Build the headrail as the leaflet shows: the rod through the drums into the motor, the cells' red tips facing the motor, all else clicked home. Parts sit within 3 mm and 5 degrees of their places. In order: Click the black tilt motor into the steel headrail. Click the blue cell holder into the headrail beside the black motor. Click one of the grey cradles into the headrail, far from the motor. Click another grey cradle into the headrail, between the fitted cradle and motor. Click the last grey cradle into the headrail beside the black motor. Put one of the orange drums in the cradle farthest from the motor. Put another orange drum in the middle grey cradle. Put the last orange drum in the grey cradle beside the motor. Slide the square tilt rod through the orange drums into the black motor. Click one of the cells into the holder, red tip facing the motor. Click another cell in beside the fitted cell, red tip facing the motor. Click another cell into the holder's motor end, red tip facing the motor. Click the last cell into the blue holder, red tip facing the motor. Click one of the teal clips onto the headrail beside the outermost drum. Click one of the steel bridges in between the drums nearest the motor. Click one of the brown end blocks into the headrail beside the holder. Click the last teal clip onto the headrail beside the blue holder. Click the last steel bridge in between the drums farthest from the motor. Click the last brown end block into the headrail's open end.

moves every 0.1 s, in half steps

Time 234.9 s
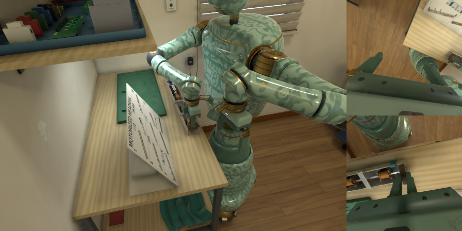C537 R513668450500600500519500402013e474602508 L540622376500600499464501593110e609583357

R502518501e504522501
R502536501
R502534501
R502524501
R502514501
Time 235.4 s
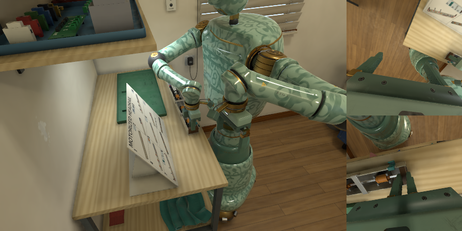C537 R513674450499600500519501402013e475607509 L541622376500600499464501593110e609583357

R503514500
hold
hold
hold
R501506498
R500500500501500498514
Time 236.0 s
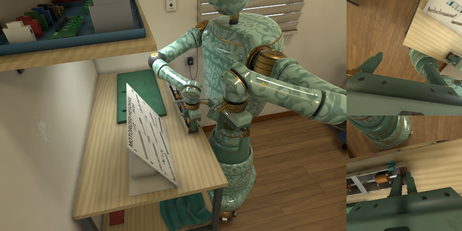C537 R513674450499600501519501402013e475607509 L541622376500600499464501593110e609584357

R501496498501500498507
R501492498
R502492501
hold
hold
hold
